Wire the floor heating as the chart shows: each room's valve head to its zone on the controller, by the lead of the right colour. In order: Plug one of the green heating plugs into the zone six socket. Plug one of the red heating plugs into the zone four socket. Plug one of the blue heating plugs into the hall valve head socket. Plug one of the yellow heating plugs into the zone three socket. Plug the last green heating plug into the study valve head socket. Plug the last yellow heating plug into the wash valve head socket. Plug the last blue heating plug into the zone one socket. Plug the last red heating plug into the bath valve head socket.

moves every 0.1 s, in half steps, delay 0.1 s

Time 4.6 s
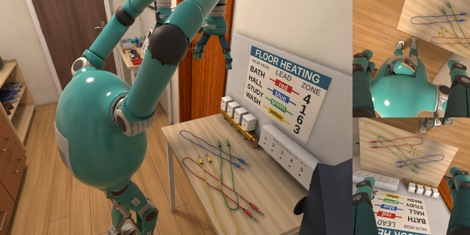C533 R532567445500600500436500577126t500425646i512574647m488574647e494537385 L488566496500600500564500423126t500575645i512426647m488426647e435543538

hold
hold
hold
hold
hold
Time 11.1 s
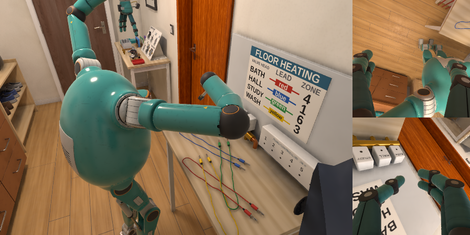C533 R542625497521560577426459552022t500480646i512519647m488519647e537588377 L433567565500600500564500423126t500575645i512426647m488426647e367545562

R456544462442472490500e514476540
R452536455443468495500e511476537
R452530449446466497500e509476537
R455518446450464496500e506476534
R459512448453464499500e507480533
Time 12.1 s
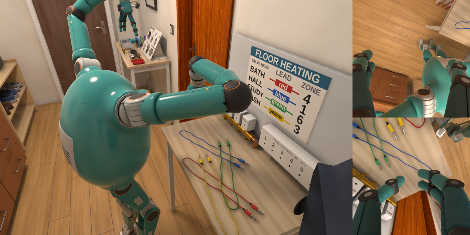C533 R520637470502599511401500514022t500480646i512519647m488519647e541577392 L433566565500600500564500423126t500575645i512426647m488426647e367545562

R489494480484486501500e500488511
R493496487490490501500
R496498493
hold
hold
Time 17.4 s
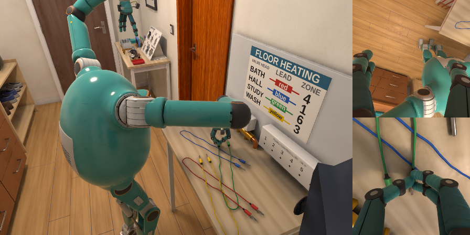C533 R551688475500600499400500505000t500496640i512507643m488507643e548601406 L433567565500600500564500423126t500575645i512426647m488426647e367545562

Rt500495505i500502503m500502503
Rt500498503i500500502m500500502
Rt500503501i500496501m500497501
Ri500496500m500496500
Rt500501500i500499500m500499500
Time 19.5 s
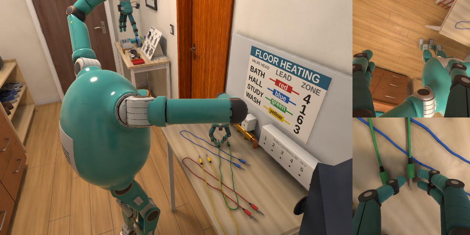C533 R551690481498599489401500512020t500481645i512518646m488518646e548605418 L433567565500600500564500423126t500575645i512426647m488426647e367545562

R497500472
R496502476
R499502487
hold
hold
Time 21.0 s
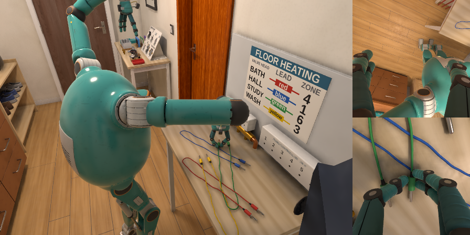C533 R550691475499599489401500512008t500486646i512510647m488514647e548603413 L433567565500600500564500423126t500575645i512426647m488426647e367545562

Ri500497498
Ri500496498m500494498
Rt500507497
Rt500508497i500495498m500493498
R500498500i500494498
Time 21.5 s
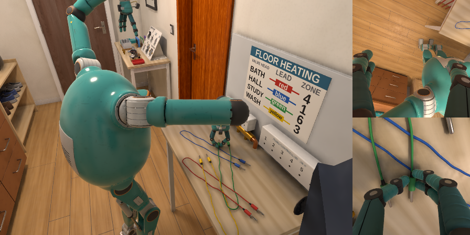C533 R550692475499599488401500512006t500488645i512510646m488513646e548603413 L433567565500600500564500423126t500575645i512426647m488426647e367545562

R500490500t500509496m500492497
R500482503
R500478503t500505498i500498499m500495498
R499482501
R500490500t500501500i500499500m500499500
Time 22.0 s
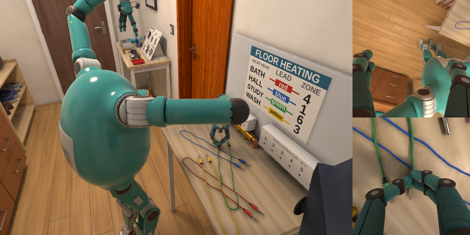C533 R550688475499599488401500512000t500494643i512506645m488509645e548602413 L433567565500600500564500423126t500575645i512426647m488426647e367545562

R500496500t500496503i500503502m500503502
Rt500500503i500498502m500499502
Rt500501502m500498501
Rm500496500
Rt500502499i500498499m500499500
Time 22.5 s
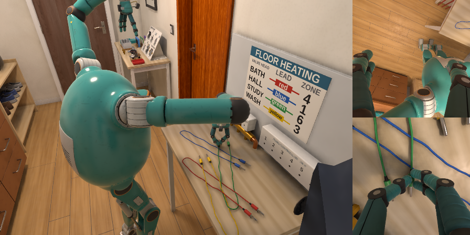C533 R550687475499599488401500512000t500493646i512506647m488509647e548601412 L433567565500600500564500423126t500575645i512426647m488426647e367545562

Rt500508496i500494497m500495498
Rt500512494i500490495m500492496
Rt500514493i500489495m500490496
Rt500512494
hold
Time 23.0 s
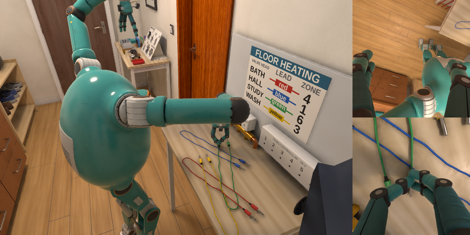C533 R550687475499599488401500512000t500498644i512503646m488504645e548601412 L433567565500600500564500423126t500575645i512426647m488426647e367545562

Rt500509495i500491496m500494497
hold
hold
Rm500493497
Rt500510495
hold
hold
Rt500509495
Rm500494497
hold
Rt500510495m500493497
hold
hold
hold
Rt500509495
hold
Rm500494497
hold
hold
Rt500510495m500493497
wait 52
R501500507507500499500t500509495m500494497
R501500513513500499500t500506497i500494497m500496498
R501498513516500499500t500493500i500506500m500506500
R500498511513500499500t500482501i500516500m500515501
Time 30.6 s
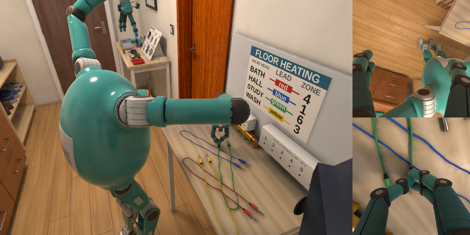C533 R550687476499600493401500512000t500498644i512503646m488504645e548601411 L433567565500600500564500423126t500575645i512426647m488426647e367545562

R499500507507500499500t500481501i500517500m500516501
R500500503t500487501i500513501
Ri500506501
hold
hold
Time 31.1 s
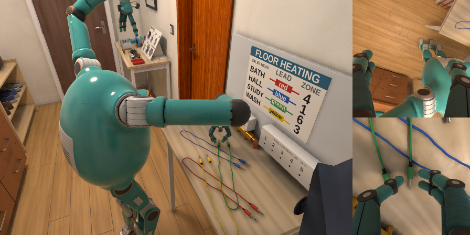C533 R550687478500600499401500512025t500478645i512521647m488521646e548601409 L433567565500600500564500423126t500575645i512426647m488426647e367545562

R504512510501508501500t500502500i500498500m500498500
R506522520503514500500t500504499i500497499
R503528514501510501500t500502500i500498500
R503524500500504500500t500504499i500496499m500497499
R497516486t500499500i500500501m500499500
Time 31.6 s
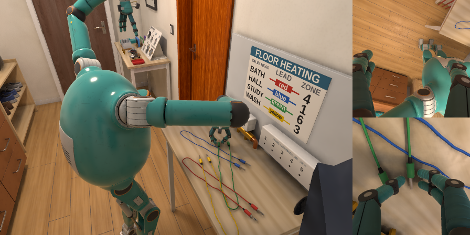C533 R551691481499600500402499519021t500481645i512519646m488519646e548604411 L433567565500600500564500423126t500575645i512426647m488426647e367545562

R494506477i500501500
R494504472t500498501
R497504475t500498501i500503501
R499504484
R499506493i500502501
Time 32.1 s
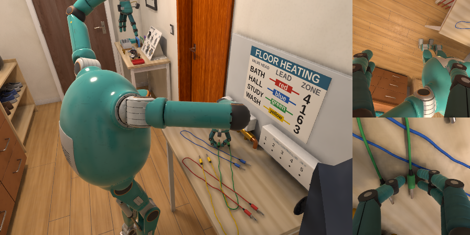C533 R550692476500600501402500519020t500481645i512518646m488518646e548604407 L433567565500600500564500423126t500575645i512426647m488426647e367545562

hold
Rt500503501i500497501m500497501
Rt500504500i500496500m500496500
R500506497t500505500i500495500m500495500
Rt500506500i500494500m500495500
Ri500495500m500495500
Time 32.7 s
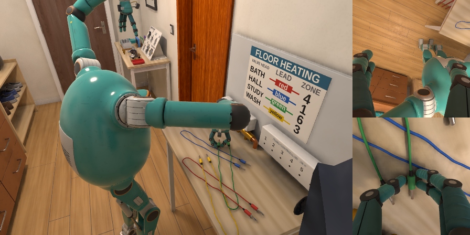C533 R551692475500600500402500519015t500483646i512516647m488515647e548604407 L433567565500600500564500423126t500575645i512426647m488426647e367545562

Rt500505500i500495500m500495500
Rt500501500i500495500m500500499
Ri500495500
Rt500505498i500498499m500496499
R496506499t500511496i500495497m500492498
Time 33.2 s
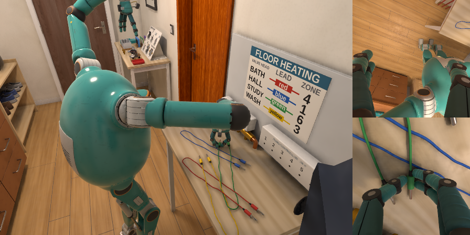C533 R551692475501600500402501519010t500484646i512510647m488513646e548604407 L433567565500600500564500423126t500575645i512426647m488426647e367545562

R497498500t500516493i500491495m500489496
R497490500t500516493i500490495m500489495
R499482499m500489496
R499480499
R500486500
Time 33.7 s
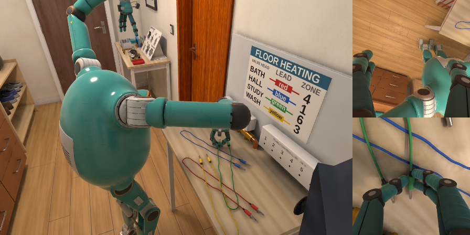C533 R550690475500600500402500519006t500487645i512509646m488511646e548603406 L433567565500600500564500423126t500575645i512426647m488426647e367545562

R500496500
hold
hold
R503482492500506500500t500517492i500489495m500487494
R506460483500510500500t500519491i500487494m500485494
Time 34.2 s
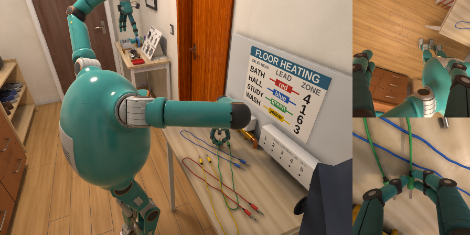C533 R550688475500600500402500519006t500487645i512509646m488511647e548602406 L433567565500600500564500423126t500575645i512426647m488426647e367545562

R510438473500516500500e491458466
R515426462500522500500e487452453
R528434443500524500500t500519491m500485493e481458439
R538456425500526500500e476468431
R545476415500526500500
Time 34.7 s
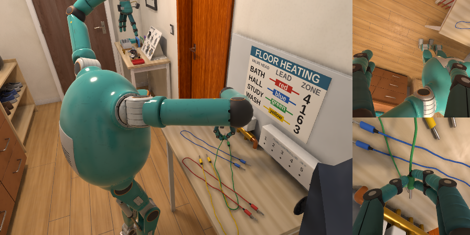C533 R554673466500600501406500535005t500487645i512509646m488511647e545592395 L433567565500600500564500423126t500575645i512426647m488426647e367545562

R551490409500524500500
R551496407500522500500
R546496405500522500500
R545498401500524500500
R544500399500524500500
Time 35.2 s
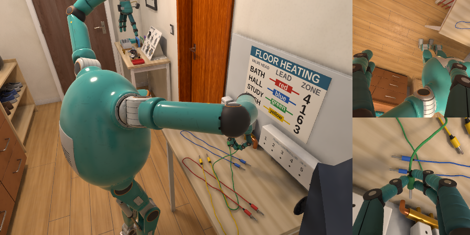C533 R567669441501600501417500556005t500487645i512509646m488511647e536587376 L433567565500600500564500423126t500575645i512426647m488426647e367545562

R544500402499522499500
R544500405499522499500
R546500402500524500500
R546500399501524499500
R545500401500522497500
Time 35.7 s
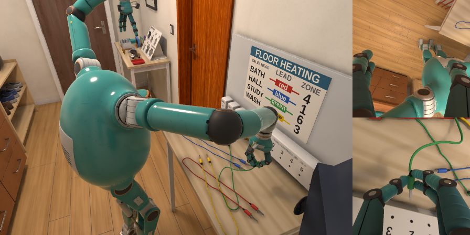C533 R581669412501600501433500574005t500487645i512509646m488511647e527584364 L433567565500600500564500423126t500575645i512426647m488426647e367545562

R546500402499522499500
R549500408500524500500
R553500415500524500500
R562498440499522499500
R572496464499520499500e535522538
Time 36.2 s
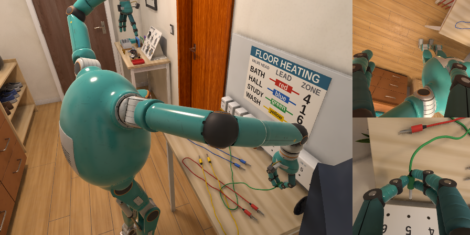C533 R593669389502600501449500586005t500487645i512509646m488511647e526585363 L433567565500600500564500423126t500575645i512426647m488426647e367545562

R561498490499512499500
R544500504
R521500504499502499500
hold
hold
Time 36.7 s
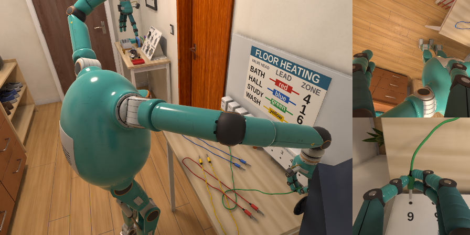C533 R607668385502600501458500591005t500488645i512509646m488511647e534590372 L433567565500600500564500423126t500575645i512426647m488426647e367545562

hold
R508502503500498500500
R513502504501496501500
R514502506
R514502506
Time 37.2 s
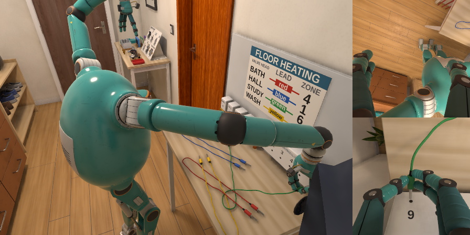C533 R608668385502600501457500590005t500488645i512509646m488511647e535591373 L433567565500600500564500423126t500575645i512426647m488426647e367545562

R514500506
R511500506
hold
hold
R501500499
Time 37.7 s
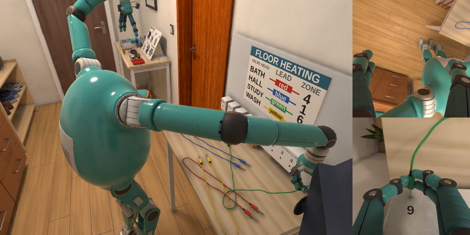C533 R611668387502600501456500590005t500488645i512509646m488511647e538593377 L433567565500600500564500423126t500575645i512426647m488426647e367545562

hold
hold
R500500500
R501500501
R508500503
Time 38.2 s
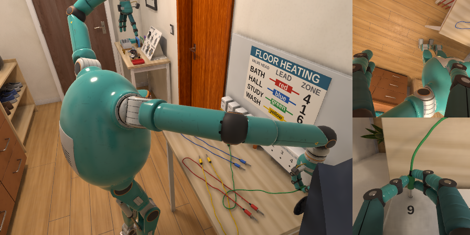C533 R611669387502600501456500590005t500488645i512509646m488511647e538593377 L433567565500600500564500423126t500575645i512426647m488426647e367545562

R516498507
R518500510
R520500511500500500500
R521500513
R524500513
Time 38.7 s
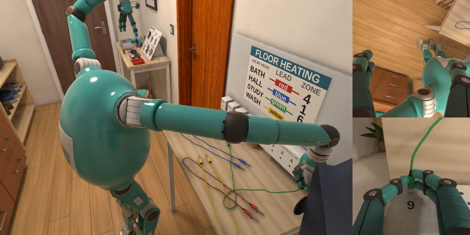C533 R614668388501600501457500590005t500488645i512509646m488511647e541596382 L433567565500600500564500423126t500575645i512426647m488426647e367545562

R528500514
R525500514
R518500513
hold
R510500507
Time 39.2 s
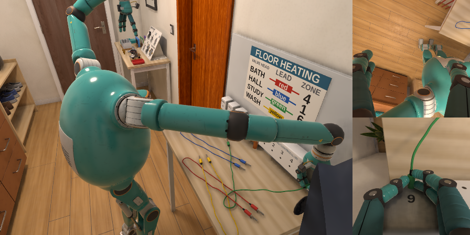C533 R617668389500600500457500590005t500488645i512509646m488511647e544600389 L432567565500600500564500423126t500575645i512426647m488426647e368545562

R504502507
R499502504
R496502504
R496502504
R497502503
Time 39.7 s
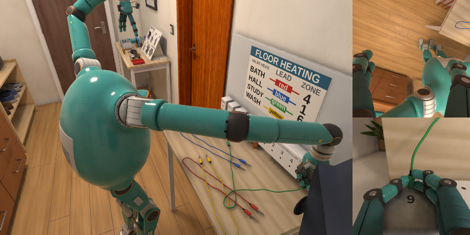C533 R617668389502600501457500590005t500488645i512509646m488511647e542598385 L433567565500600500564500423126t500575645i512426647m488426647e367545562

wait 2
Rt500516492i500488495m500487494
R497500500t500508496i500496498m500494497
R494490497500502500500t500496499i500507500m500505499
R484480493500508500500t500492500i500510500m500508500
R460468489500528500500t500491501i500511501m500509501
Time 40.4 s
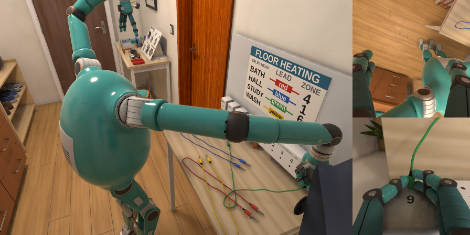C533 R617668389502600501457500590006t500487645i512510646m488511646e542597384 L433567565500600500564500423126t500575645i512426647m488426647e367545562

R433464485500546500500t500495501i500506501m500506501
R408476482501560501500m500502500
R394500482500566503500
R392522481500568503500
R394536479503568503500
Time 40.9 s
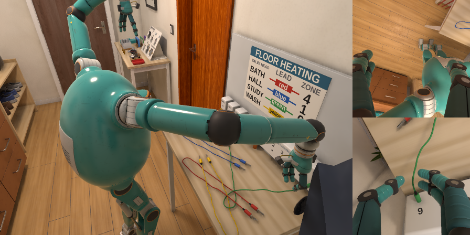C533 R597662384502600499500501600022t500480645i512519647m488519646e527584364 L433567565500600500564500423126t500575645i512426647m488426647e367545562

R400552482503566503500
R408560485503564503500
R412562486503562503500e466490477
R419556488500558503500
R441542495501544501500
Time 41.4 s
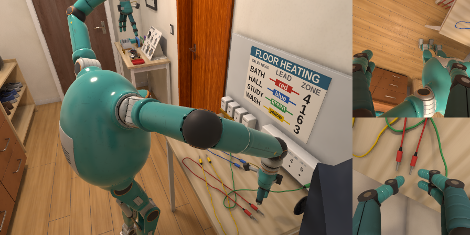C533 R571676379501600500557500582022t500480645i512519647m488519646e513577354 L433567565500600500564500423126t500575645i512426647m488426647e367545562

R460530497501528501500
R480514500500514500500
R494504500
hold
hold
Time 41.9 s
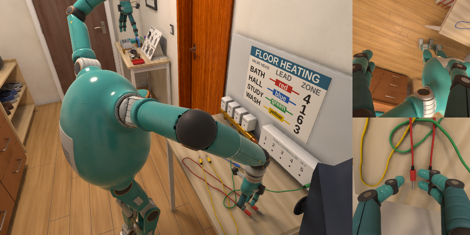C533 R561683379500600500575500566022t500480645i512519647m488519646e510576352 L433567565500600500564500423126t500575645i512426647m488426647e367545562

R503520500501502501500t500502500i500498500m500499500
R504540501t500506498i500495499m500496499
R503546503500502500500t500502500i500498500m500499500
R501540501t500499500
R500524500t500498501i500501500
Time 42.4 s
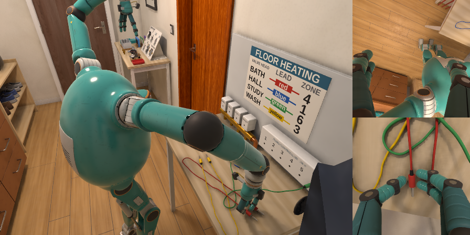C533 R562691379500600500576500565017t500483645i512517646m488517646e515579355 L433567565500600500564500423126t500575645i512426647m488426647e367545562

R500508500500500500500i500501500
hold
Rt500499501
Rt500503501i500497501m500497501
Rt500504501i500496501m500496501
Rt500505500i500495500m500495500
Rt500506500i500494500m500494500
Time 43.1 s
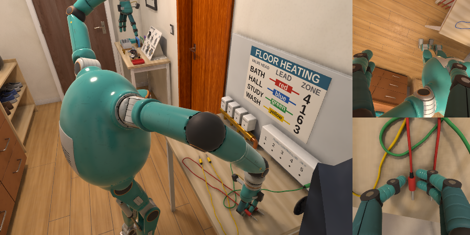C533 R562692379500600500576500565015t500483646i512515647m488516647e516580355 L433567565500600500564500423126t500575645i512426647m488426647e367545562

Rt500506500i500494500m500494500
Rt500501500i500494500m500499500
Rt500503499i500498499m500498499
Rt500509496i500494497m500493497
Rt500515494i500491496m500489496
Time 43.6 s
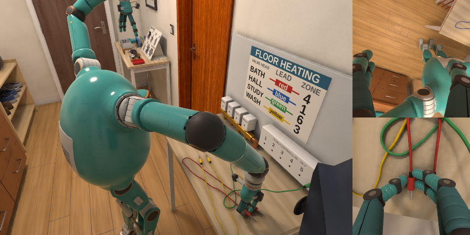C533 R562692379500600500576500564009t500485646i512509647m488513647e516580355 L433567565500600500564500423126t500575645i512426647m488426647e367545562

R501504501t500518493i500488495m500487495
R501496501t500517493
R501488501
R503480500
R503480500
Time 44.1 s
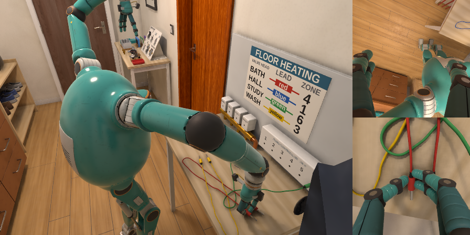C533 R562691379499600500576500565006t500487646i512509647m488512647e515579355 L433567565500600500564500423126t500575645i512426647m488426647e367545562

R501488501
hold
hold
hold
hold
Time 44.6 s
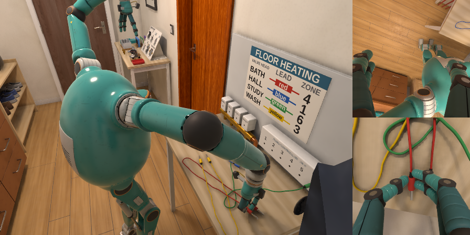C533 R562688379500600500576500565006t500487646i512509647m488512647e514578354 L433567565500600500564500423126t500575645i512426647m488426647e367545562

R506484506500488500500t500518492i500487494m500485494
R514468511500474500500t500520490i500485493m500484493
R523454520500460500500m500483493
R531448528500448500500t500520490
R541450538500440500500
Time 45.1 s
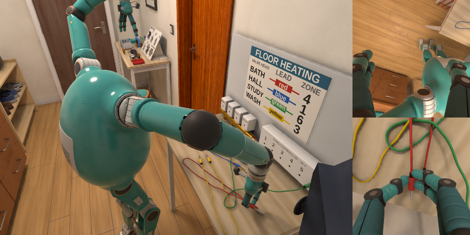C533 R565682382500600500563500577005t500488646i512509647m488512647e513577354 L433567565500600500564500423126t500575645i512426647m488426647e367545562

R550458547500436500500
R558468555500436500500
R565476556500436500500
R568480556500436500500
R565482554500440500500
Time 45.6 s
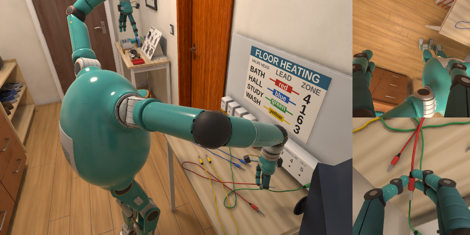C533 R579671395499600500509500600005t500488646i512509647m488512647e521581360 L433567565500600500564500423126t500575645i512426647m488426647e367545562

R564488552500442500500
R560494548500448497500e545518551
R547498535500466497500
R534498520499484499500
R518502507
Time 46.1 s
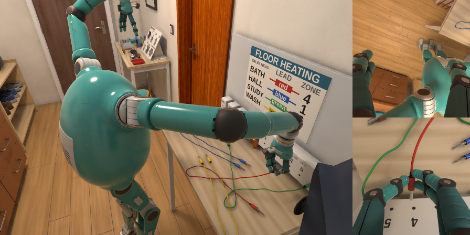C533 R595668408500600500462499592005t500488646i512509647m488512647e534587372 L433567565500600500564500423126t500575645i512426647m488426647e367545562

hold
hold
hold
R507500504501498499500
R517500508
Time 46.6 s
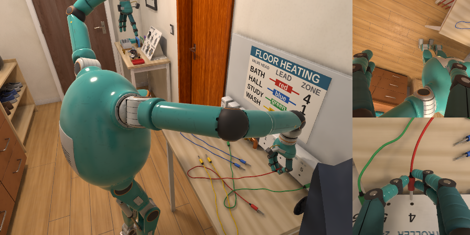C533 R597668409500600500460500592005t500488646i512509647m488512647e535588374 L433567565500600500564500423126t500575645i512426647m488426647e367545562

R518500510501498499500
R516500507
R509500506
hold
R500500500
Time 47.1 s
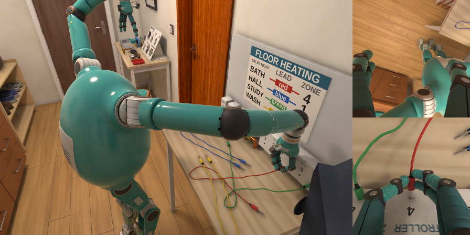C533 R601668411501600501459499591005t500488646i512509647m488511647e537589377 L433567565500600500564500423126t500575645i512426647m488426647e367545562

hold
R501500501
R508500503
R516500504500498500500
R520500506
R524500510
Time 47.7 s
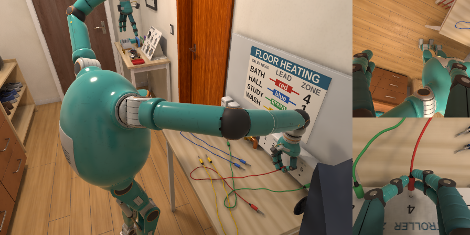C533 R603669411500600501458500591005t500488646i512509647m488511647e538590379 L433567565500600500564500423126t500575645i512426647m488426647e367545562

R524500513500498500500
R525498511
R530498513
R527500513
R520500511500498497500
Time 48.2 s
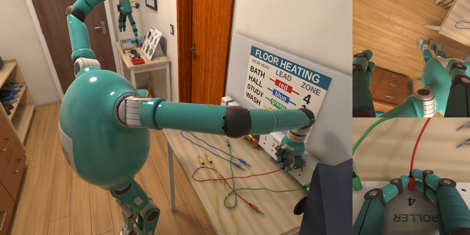C533 R607668413499600500457499590005t500488646i512509647m488512647e541593384 L432567565500600500564500423126t500575645i512426647m488426647e367545562

R517500508
R510500507
R504500504
R500500503
R497500503
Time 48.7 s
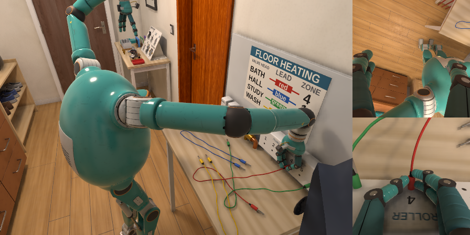C533 R607668413500600500456500590005t500488645i512509647m488511647e541593384 L432567565500600500564500423126t500575645i512426647m488426647e367545562

R497500503501500499500
hold
hold
Rm500484493
R500498503t500515493i500489495m500488495
R499492501t500501498i500501498m500500498
